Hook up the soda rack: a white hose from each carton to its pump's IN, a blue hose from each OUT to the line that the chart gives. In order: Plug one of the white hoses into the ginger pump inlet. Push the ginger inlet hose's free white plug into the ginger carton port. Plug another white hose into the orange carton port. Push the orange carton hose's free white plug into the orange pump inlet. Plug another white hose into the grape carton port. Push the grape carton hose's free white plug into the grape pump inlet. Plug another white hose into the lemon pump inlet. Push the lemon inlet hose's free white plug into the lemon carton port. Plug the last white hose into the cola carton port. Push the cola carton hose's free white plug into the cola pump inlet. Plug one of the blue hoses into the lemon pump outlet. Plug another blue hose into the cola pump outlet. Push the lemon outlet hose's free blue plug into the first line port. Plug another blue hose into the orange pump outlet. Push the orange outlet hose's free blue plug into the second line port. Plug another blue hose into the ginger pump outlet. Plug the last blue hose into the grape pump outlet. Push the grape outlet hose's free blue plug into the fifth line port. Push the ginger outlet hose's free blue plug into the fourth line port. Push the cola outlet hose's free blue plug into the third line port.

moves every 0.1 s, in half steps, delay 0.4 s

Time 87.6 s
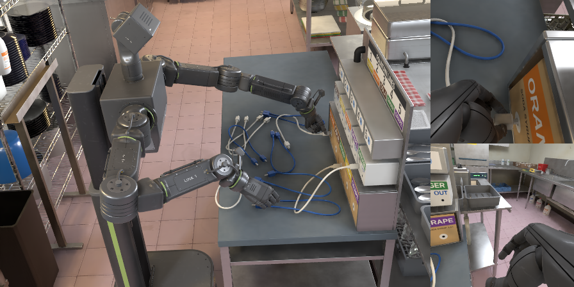C534 R519743536538582544576500435017t512518605i513560605m506537562r492534555l482533550e421698492 L587781678564565460518436425000t505464601i514443606m505462553r491464547l482465543e491722696

Lt500501500i500501500
Li500499500
Lt500501500i500498500
Lt500501500i500499500
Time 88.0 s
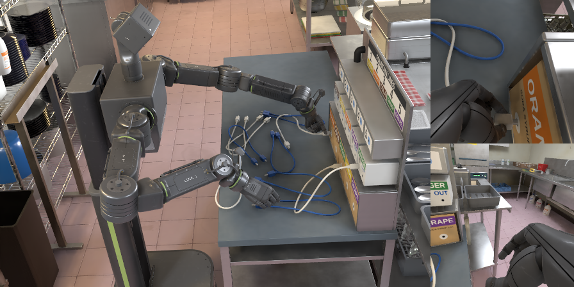C534 R519743536538582544576500435017t512518605i513560605m506537562r492534555l482533550e421698492 L587781678564565460518436425000t504464601i514443606m505462553r491464547l482465543e491722696

Lt500502500i500499500
Lt503511502i500496499m500501503r500500501l500500502
Lt506512503m500500505r500502505l500501503
Lt506510503i499498499m500500505r500501504l501502505
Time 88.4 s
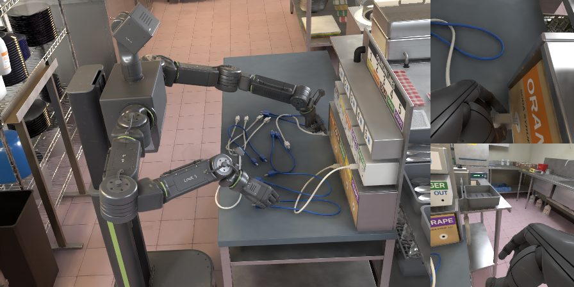C534 R519743536538582544576500435017t512518605i513560605m506537562r492534555l482533550e421698492 L587781678564565459518436425002t504466601i514440606m505462553r491464547l482465543e491722696

Lt505506502i499502500m500500505l500501503
L496500502500504498500i499504500m500501504r500500502l500500503
L493502505500512498500t502502500m500501503l500500502
L491504505500520496500m500500502r500500502
L491504505500526496500r500500502l500500501
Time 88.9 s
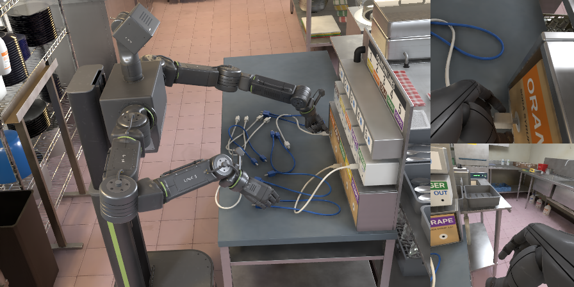C534 R519743536538582544576500435017t512518605i513560605m506537562r492534555l482533550e421698492 L587781678564565459518436425015t509477604i513436605m505463557r491466551l482466546e491722696

L491504505499528494500i500501500
L491504505499528494500
L490502503499522494500r500501501l501500501
L492500503500514496500
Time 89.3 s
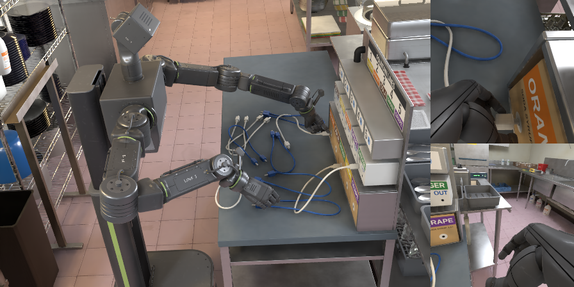C534 R519743536538582544576500435017t512518605i513560605m506537562r492534555l482533550e421698492 L586782678563564456514436425016t512480604i512440606m505464561r491466553l482467549e490723698

hold
hold
L498500500500502500500
hold
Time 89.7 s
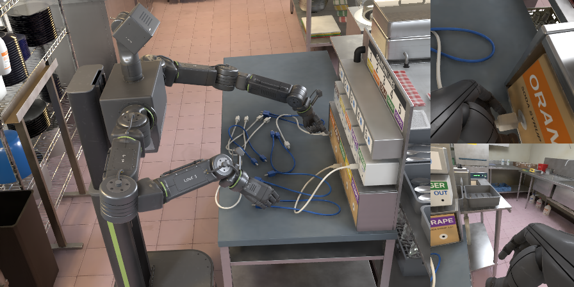C534 R519743536538582544576500435017t512518605i513560605m506537562r492534555l482533550e421698492 L585782678558563448501435424016t512481604i513440606m505463562r491466555l482467550e488724702

hold
L498498502
hold
Lt500496500i500506500
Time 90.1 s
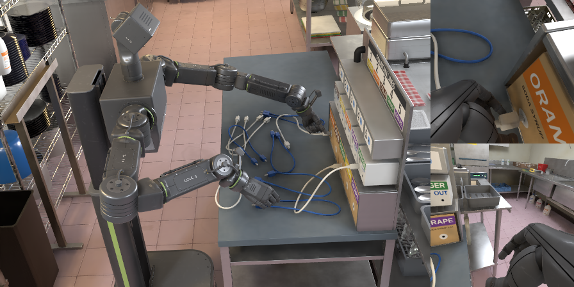C534 R519743536538582544576500435017t512518605i513560605m506537562r492534555l482533550e421698492 L584782678557562446498435424016t512481604i513440606m505463562r491467555l482467550e488724703

hold
Li500506500
Lt500496500i500501499
hold
Lt500497500
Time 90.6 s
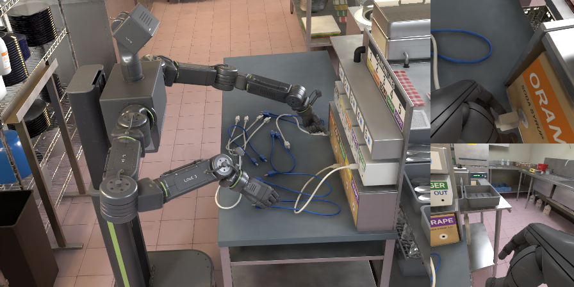C534 R519743536538582544576500435017t512518605i513560605m506537562r492534555l482533550e421698492 L585782678556562446497436424013t512479604i512443606m505463562r491467555l482467550e488724703

Lt500497500
Lt500497500i500499500
Lt500497500
Lt500497500
Lt500496500
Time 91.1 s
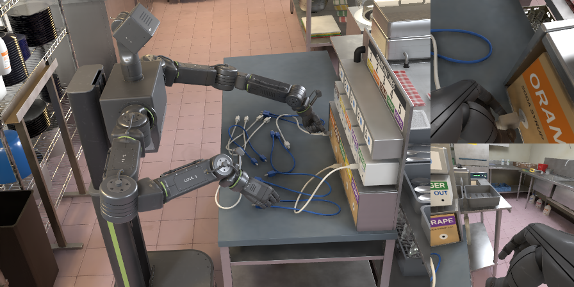C534 R519743536538582544576500435017t512518605i513560605m506537562r492534555l482533550e421698492 L585783678556562446497436424008t512473604i512444605m505463562r491467555l482467550e488724703

Lt500501500
Lt501491497i501511498m500500499r500500499l500500499
Lt502481492i503520493m500500497r500500498l500500498
Lt503475488i504525489r500500497
Li504524490m500500497l500500498
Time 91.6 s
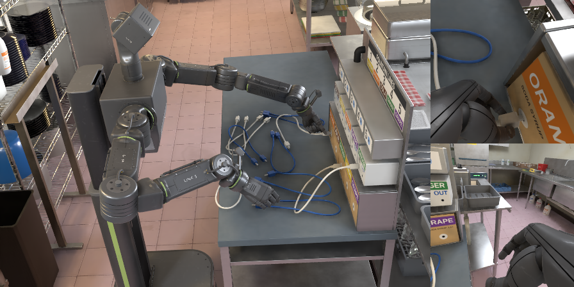C534 R519743536538582544576500435017t512518605i513560605m506537562r492534555l482533550e421698492 L585782678556562446497436424005t512470605i512442605m505463562r491467555l482467550e488724703

Lm500500497r500500498l501500498
Lr500500498
Lm500500497r500500498l500500498
hold
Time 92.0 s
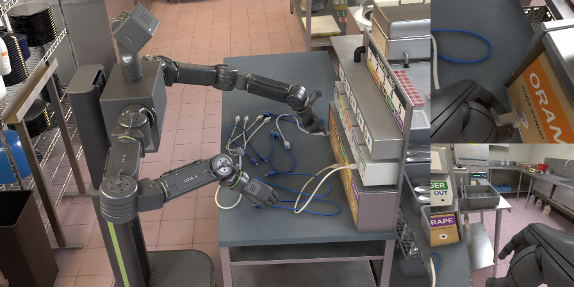C534 R519743536538582544576500435017t512518605i513560605m506537562r492534555l482533550e421698492 L584783678556562446498436424002t513469604i517445605m505463559r491467553l482467548e488724703

Lm500500498r500500498l500500498
Lm500500498r500499498
hold
hold
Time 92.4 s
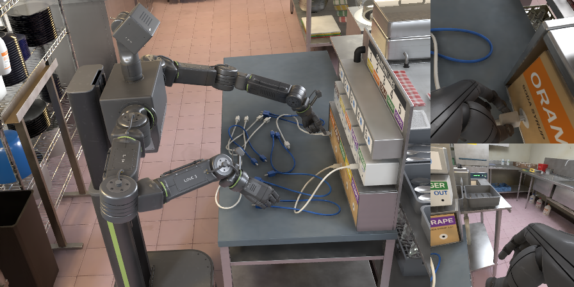C534 R519743536538582544576500435017t512518605i513560605m506537562r492534555l482533550e421698492 L584783678556563446498435424001t513468603i519446605m505463556r492467551l482467546e488724703

L500494500m500499499r500499498l500499499
L502494498
hold
L504494498
L506494497
L508494497
L510494497
L512496499
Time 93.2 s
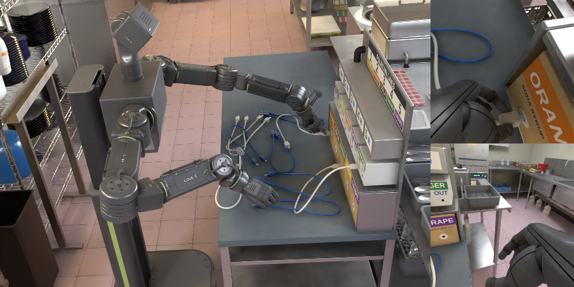C534 R519743536538582544576500435017t512518605i513560605m506537562r492534555l482533550e421698492 L584783678556563446498436424002t512468603i519445605m505462553r492465547l482466543e488724703

L512496499
L514496498t508478490r500499499l500499499
L514496496
L516498496
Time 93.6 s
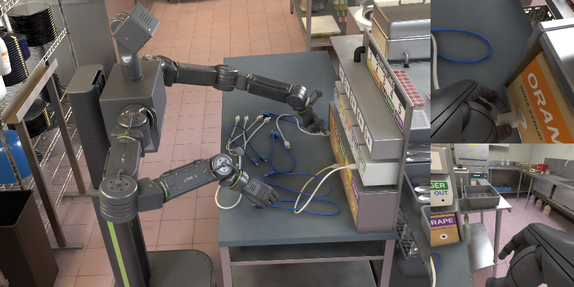C534 R519743536538582544576500435017t512518605i513560605m506537562r492534555l482533550e421698492 L585783678556563446498436424001t510467603i519445605m505462553r492465547l482466543e488724701

L516496496
L516496496t513479490i498524489
hold
L510498497
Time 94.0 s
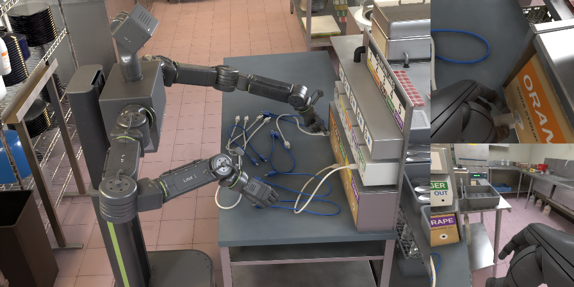C534 R519742536538582544576500435017t512518605i513560605m506537562r492534555l482533550e421698492 L586782678556563446498436424000t507467602i520446605m505462553r492464547l482465543e489724699

Lt511477489i504523490
hold
hold
Lt507477489i499523490
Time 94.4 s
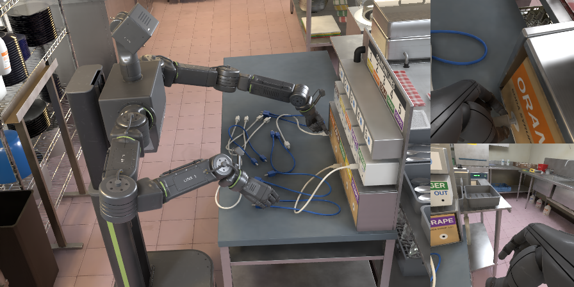C534 R519743536538582544576500435017t512518605i513560605m506537562r492534555l482533550e422698492 L588782678556563446498436424002t508468603i512446604m505462553r492464546l482465542e490723696

hold
L502498498t508470483i501530484
L492498497t510468482i505532483
L488498497t506483493i503517494
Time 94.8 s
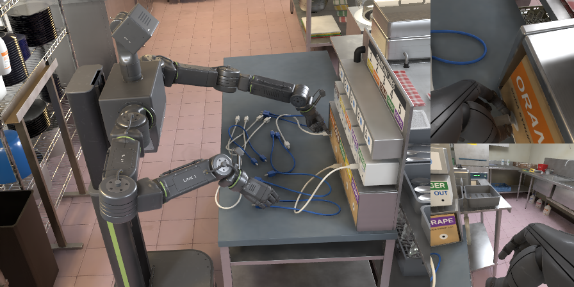C534 R519743536538582544576500435017t512518605i513560605m506537562r492534555l482533550e421698492 L588782678556563446498436424001t511468603i519446605m506462553r492464546l482465542e490723696

Lt500501500i501500500
Li500499500
Lt499502500i499499500
Lt499502500i499499500
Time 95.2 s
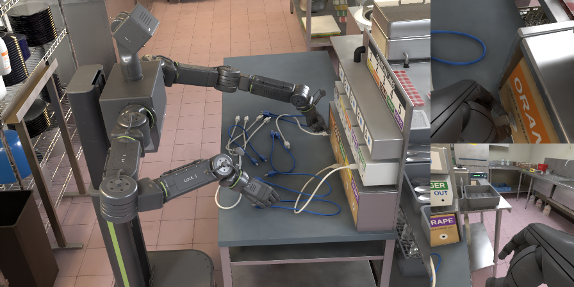C534 R519743536538582544576500435017t512518605i513560605m506537562r492534555l482533550e421698492 L588782678556562446498436423001t510468603i514446604m506462553r492464546l482465542e490723697

Lt499503500i499499500
Lt500503500i500498500
hold
hold
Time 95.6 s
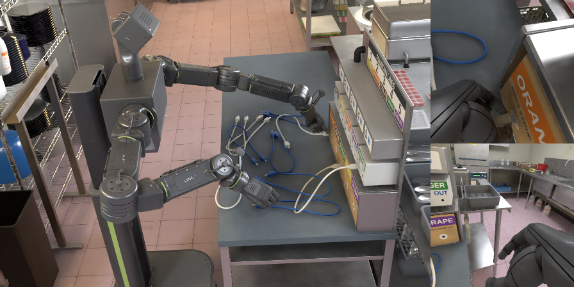C534 R519743536538582544576500435017t512518605i513560605m506537562r492534555l482533550e421698492 L587782678556562446498436424005t510470603i514443605m506462553r492464546l482465542e490724699

Lt501506501i500499500m500501504r500501503l500501501
Lt502507501i499500500m500502506l500502504
Li499501500m500501506r500501506l500501503
Lm500500505r500501504l501501505
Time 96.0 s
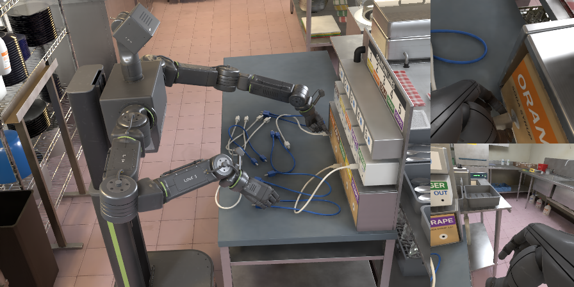C534 R519743536538582544576500435017t512518605i513560605m506537562r492534555l482533550e421698492 L587782678556562446497436424009t510473603i514440605m506462553r492464546l482465542e490724699

Lt501502500r500500502
Lm500500502r500500502l501501503
hold
Lm500500501r500500502l500500501
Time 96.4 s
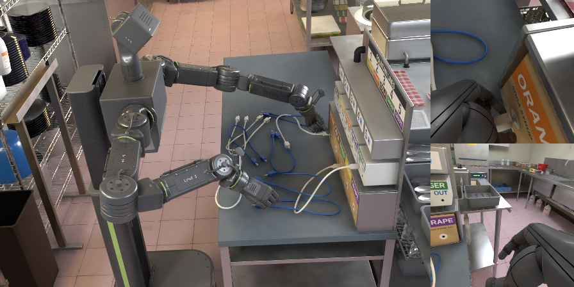C534 R519743536538582544576500435017t512518605i513560605m506537562r492534555l482533550e421698492 L587782678556562446497436424014t511479604i513440605m506464558r492465550l481466545e489724699

L494500503r500500502
L488502503
L485504506
L483504508
L483504510
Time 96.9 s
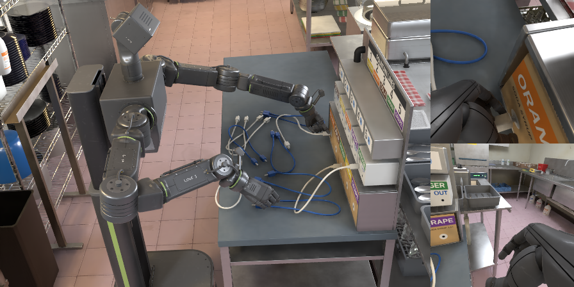C534 R519743536538582544576500435017t512518605i513560605m506537562r492534555l482533550e421698492 L587782678556562446497436424016t512480604i513441605m506464562r492466554l482467549e489724699

L483504510498500502500
L487502508
L491502507
L494500505500500500500
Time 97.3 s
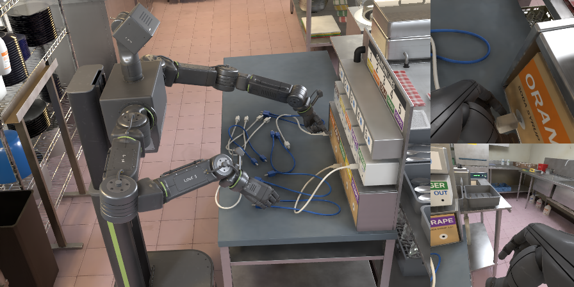C534 R519743536538582544576500435017t512518605i513560605m506537562r492534555l482533550e421698492 L585783678556562446498436423016t512480604i513441605m506464562r492466555l482467550e488724701

hold
hold
hold
hold
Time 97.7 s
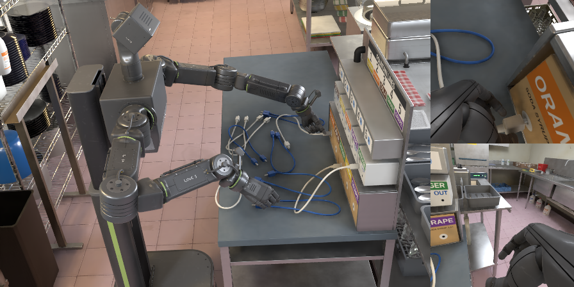C534 R519743536538582544576500435017t512518605i513560605m506537562r492534555l482533550e421698492 L584783679556563445498435424016t512480604i513441605m506464562r492466555l482467550e487725704

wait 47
L500498496
L501498492t500498500i499502500
L503498492t500496500i499504500
Li500504500
Lt500496500i500505500
Lt500497500i500505500
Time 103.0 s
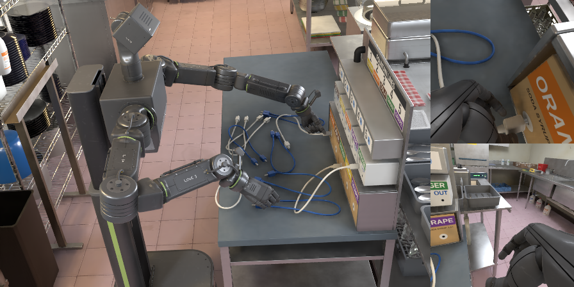C534 R519743536538582544576500435017t512518605i513560605m506537562r492534555l482533550e421698492 L584783680556563446498435424016t512480604i513441605m506464562r492466555l482467550e487725704

Lt500497500i500505500
Lt500497500i500501500
Lt500496500
Lt501493498i502510497
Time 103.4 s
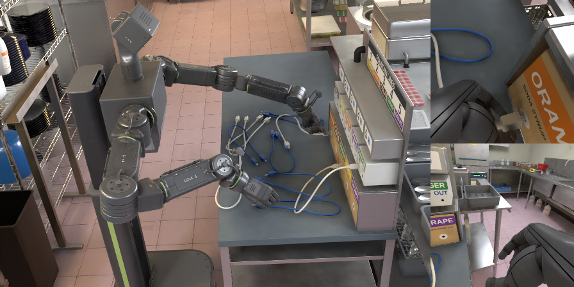C534 R519743536538582544576500435017t512518605i513560605m506537562r492534555l482533550e421698492 L584783678556563446498435424010t512476604i513445605m506464562r492466555l482467550e488725702

Lt502480492i504524490m500500498r500500498l500500498
Lt504468484i507535481m500500497
Lt505466481i507536478r500500497l501500498
Li506535478m500500497l501500498
Li507535478r500500498
Lt505466481m500500497r500500498l500500498
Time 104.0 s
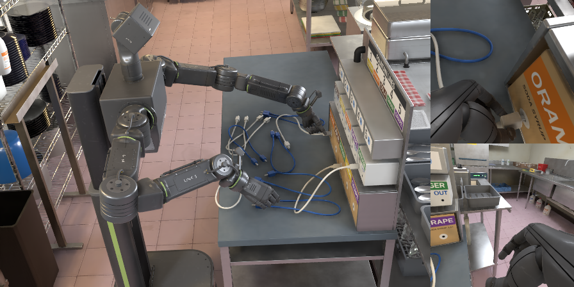C534 R519743536538582544576500435017t512518605i513560605m506537562r492534555l482533550e421698492 L584783678556563446498435424004t513473604i514448605m506463562r492466555l482467549e488725702

Li508536478r500500498l500500498
hold
Lm500500498r500500498l500499498
hold
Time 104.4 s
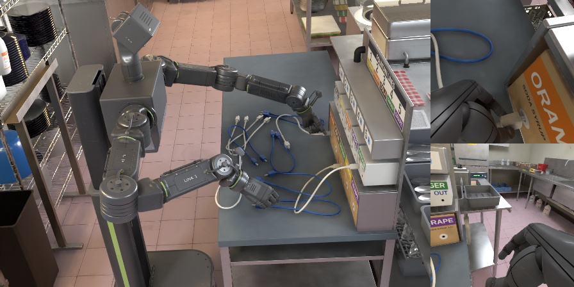C534 R519743536538582544576500435017t512518605i513560605m506537562r492534555l482533550e421698492 L584783678556563446498435424003t512472604i513449605m506463558r492466552l483467547e488725702

hold
L500498500t505466481m500499498r499499498l500499499
L502498500
L506500499
L510500499
L512502499
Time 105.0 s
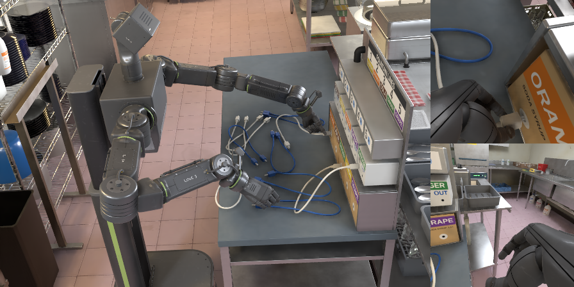C534 R519743536538582544576500435017t512518605i513560605m506537562r492534555l482533550e421698492 L584783678556563446498435424003t512472604i513449605m506463554r492466549l482466544e488725702

L514500496
L516500496
L516500496
L516502496
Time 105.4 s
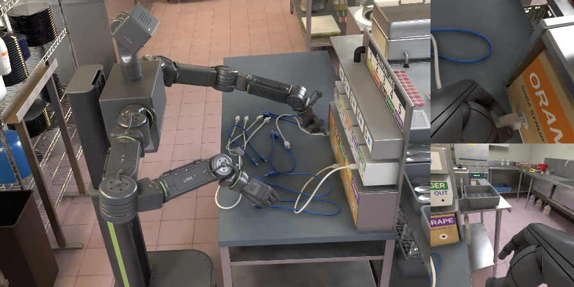C534 R519742536538582544576500435017t512518605i513560605m506537562r492534555l482533550e421698492 L585783678556563446498435424003t510471604i513449605m506462553r491465547l482465543e488725701

L516502496
hold
L502502500500500500500
hold
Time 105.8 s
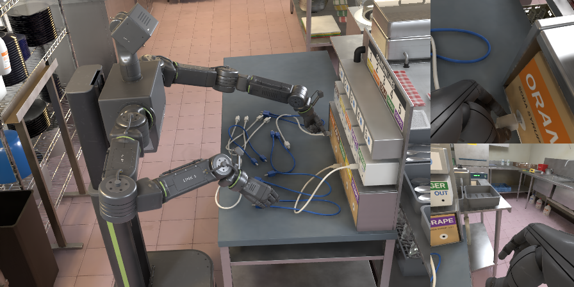C534 R519742536538582544576500435017t512518605i513560605m506537562r492534555l482533550e422698492 L586783678556563446499435424003t507471603i513449605m506462553r491465547l482465543e489724698

hold
L502502498
hold
hold
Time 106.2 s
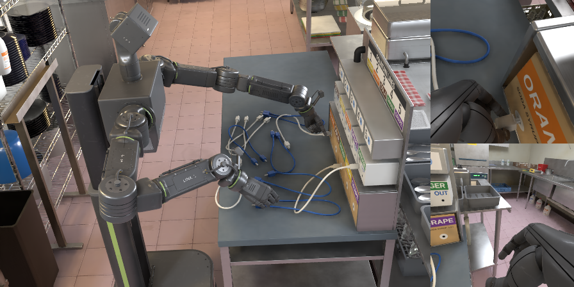C534 R519742536538582544576500435017t512518605i513560605m506537562r492534555l482533550e422698492 L586783678555563446499435424003t506471603i513449605m506462553r491465547l482465543e490724697

L504500498
L504500498500500498500
L506498499
hold
L506498499
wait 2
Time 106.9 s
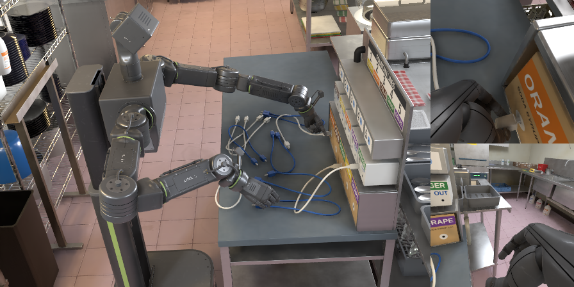C534 R519743536538582544576500435017t512518605i513560605m506537562r492534555l482533550e422698492 L586783678555563446499435424003t506471603i513449605m506462553r491465547l482465543e489724698

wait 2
L508496499
L508496499500502498500
L508496497
L508496497
hold
L508496497
hold
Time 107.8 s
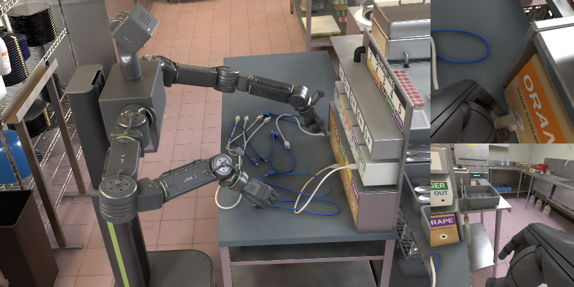C534 R519743536538582544576500435017t512518605i513560605m506537562r492534555l482533550e422698492 L586783678555563446499435424002t505470603i513449606m506462553r491465547l482465543e490724698

hold
hold
L508496497
hold
hold
L507496495
L507494493
hold
L509494491
Lt511468483i508538477r500499499l500499500
L509494491
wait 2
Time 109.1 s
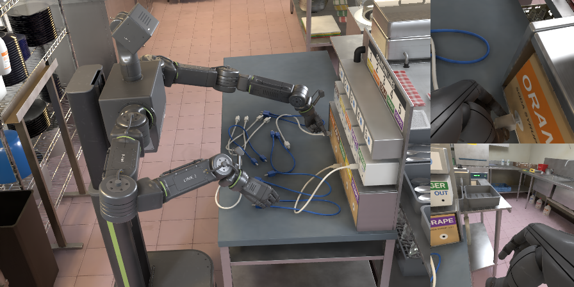C534 R519742536538582544576500435017t512518605i513560605m506537562r492534555l482533550e422698492 L587783678555563446499435424002t505470602i513448606m506462553r491465547l482465543e490724698

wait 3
L503496494t513467481i510542472r500499500
L500498496t513466480i510543471
L496498496
L492498499t510474487i508536481
L492498499t503490497i502514496
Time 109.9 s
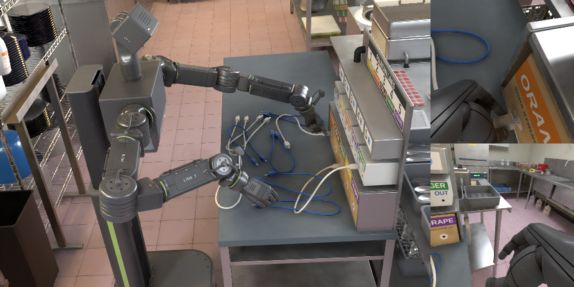C534 R519742536538582544576500435017t512518605i513560605m506537562r492534555l482533550e422698492 L587783678555563446499435424002t504469602i513447606m506462553r491464547l482464543e490724697

Lt499500500i500499500
Lt499500499i500498500
Lt499501499i500498499
Lt499502499i500499499
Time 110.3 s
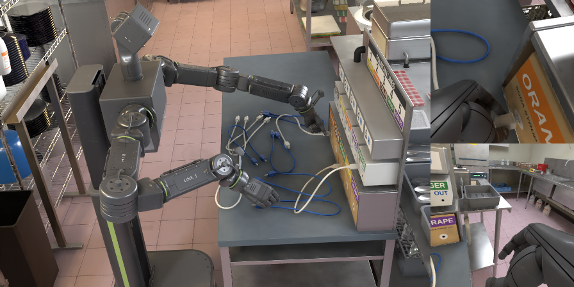C534 R519743536538582544576500435017t512518605i513560605m506537562r492534555l482533550e421698492 L586783678556563446499435424002t506469602i513446606m506462553r491464547l482464543e489724699

Lt500507500i500496499m500500501r500501501l500501501
Lt504510502i500494500m500501505r500500503l500500502
Lt506509502i500496500m500500505r500501504l500501503
Li500499500m500500505r500503504l501502505
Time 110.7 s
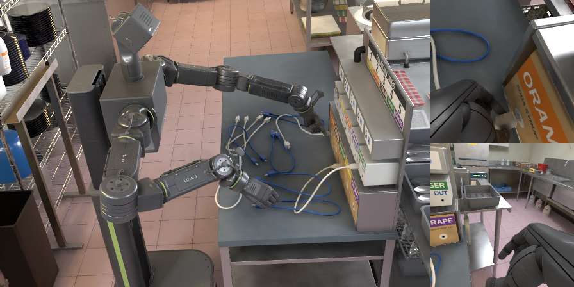C534 R519743536538582544576500435017t512518605i513560605m506537562r492534555l482533550e421698492 L586783678556563445498435424005t505471602i513443606m506462553r491464547l482464543e489724700

Lt504502501i500501500m499500505r500502504l500501503
Lr500501504
Li500501500l500500501
Lt501500500m500500501l501501502
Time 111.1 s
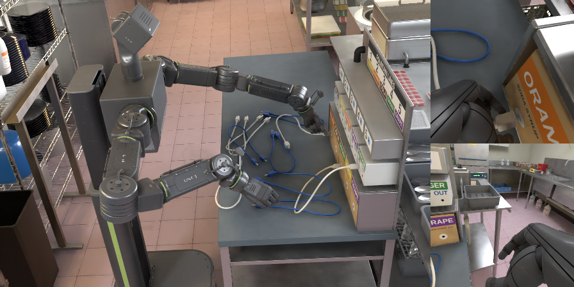C534 R519743536538582544576500435017t512518605i513560605m506537562r492534555l482533550e421698492 L586783678556563445498435424016t508479604i513438605m506463557r492464550l482465545e489724700

hold
hold
hold
hold
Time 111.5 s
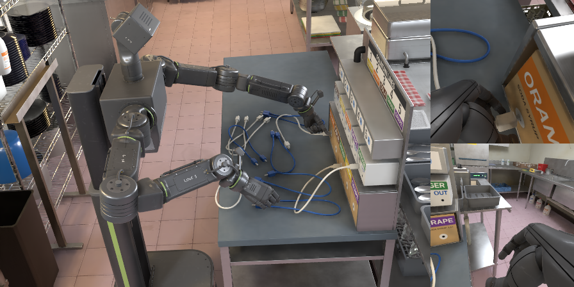C534 R519743536538582544576500435017t512518605i513560605m506537562r492534555l482533550e421698492 L586783678556563445498435424018t512482604i513439605m505463562r492466555l482467549e489724700

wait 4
L496500502502498496500
L494500501503494492500
L492500501505490487500
L492500499506488483500
L492500499508486479500l500500501
L492500499508486479500
L492500499507484477500
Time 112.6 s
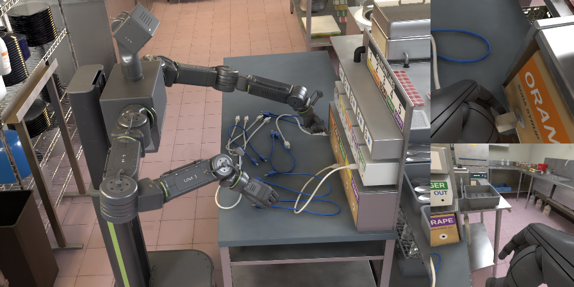C534 R519743536538582544576500435017t512518605i513560605m506537562r492534555l482533550e421698492 L586783678557562446498436423018t513482604i513439605m505463562r492466555l482467550e488725701

L492502499508484479500
L490502499507484477500e486528500
L490500499508486479500e483534496
L490498499508486479500r500500501e481542492
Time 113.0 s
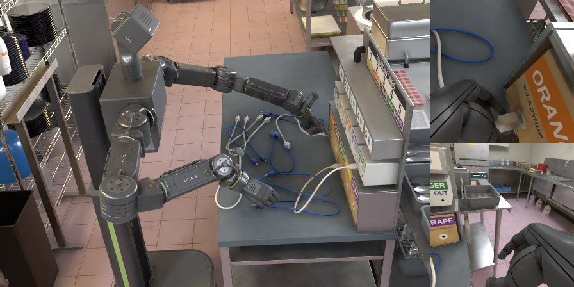C534 R519743536538582544576500435017t512518605i513560605m506537562r492534555l482533550e421698492 L585783678568557454497440420018t513482604i513439605m505463562r492466555l482467550e486727704

L492498501508488481500e483542488
L492500501506488485500
L494500501505492487500e486532485
hold
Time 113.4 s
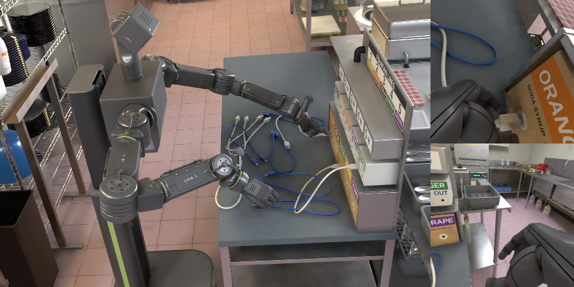C534 R519743536538582544576500435017t512518605i513560605m506537562r492534555l482533550e421698492 L584783678577552462497443418018t513482604i513439605m505463562r492466555l482467550e484730705

Lr500499500
L498500502500498498500
hold
hold
